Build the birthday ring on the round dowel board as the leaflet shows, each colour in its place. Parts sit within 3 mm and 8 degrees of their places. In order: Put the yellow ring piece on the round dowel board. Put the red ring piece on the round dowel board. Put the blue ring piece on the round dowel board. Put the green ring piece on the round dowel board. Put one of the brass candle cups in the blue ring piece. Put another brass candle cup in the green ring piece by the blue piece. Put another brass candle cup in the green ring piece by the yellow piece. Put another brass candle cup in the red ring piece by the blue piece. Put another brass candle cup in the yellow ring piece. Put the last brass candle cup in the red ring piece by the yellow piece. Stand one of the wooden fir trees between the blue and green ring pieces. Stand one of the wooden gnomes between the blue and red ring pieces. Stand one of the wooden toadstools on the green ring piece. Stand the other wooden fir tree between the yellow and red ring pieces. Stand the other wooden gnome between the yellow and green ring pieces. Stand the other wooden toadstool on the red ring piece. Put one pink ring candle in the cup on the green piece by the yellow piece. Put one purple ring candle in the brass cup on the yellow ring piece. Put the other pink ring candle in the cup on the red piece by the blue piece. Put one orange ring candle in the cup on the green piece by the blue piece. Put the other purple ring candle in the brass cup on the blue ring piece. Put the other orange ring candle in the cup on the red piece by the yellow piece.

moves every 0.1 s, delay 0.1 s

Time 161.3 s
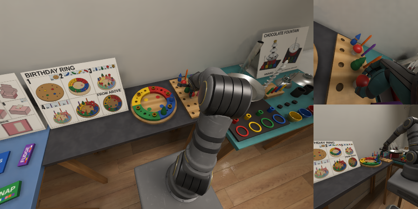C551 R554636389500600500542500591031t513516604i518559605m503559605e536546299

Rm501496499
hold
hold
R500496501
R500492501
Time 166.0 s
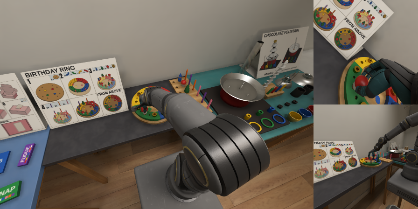C551 R483627353494600496467502594027t513518604i519557605m503558605e523541268

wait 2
R500501501499500501500
hold
R500502501499500502500
R500503501
R500505501
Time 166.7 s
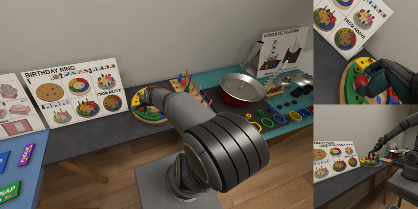C551 R483627353492600495467502594027t513518604i519557605m503558605e523541269

R500506501
R501507501
R501507501
hold
R500503500
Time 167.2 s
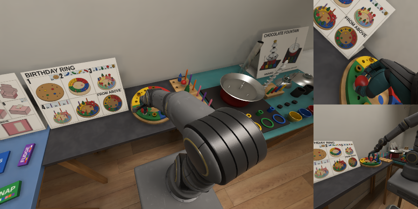C551 R483630354492600495467502594027t513518604i518557605m503558605e524541271

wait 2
Rt500507499i499497499m501495498
Rt500502500i500499500m500498500
Rt500499500i500501500m500501500
Rt500499500i500502500m500502500
Rt500498500i500502500m500502500
Rt500498500i500503500m500503500
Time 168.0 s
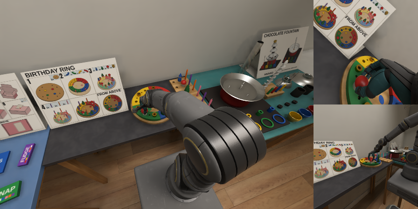C551 R483630353492600495467502594030t513516604i518558605m503559605e524541271

Rt500494500i500507500m500507500
Rt500492500i500510500m500510500
Rt500495500
Ri499505500m501504500
hold
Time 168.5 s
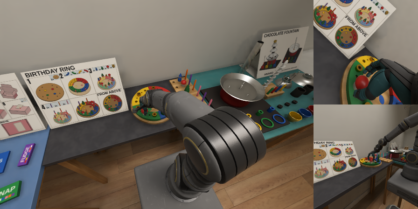C551 R483630353492600495467502594047t513509604i518568605m503569606e524541271

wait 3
R501495501
R501489501
R501480501
R503475503500502499500
R513476511500506499500
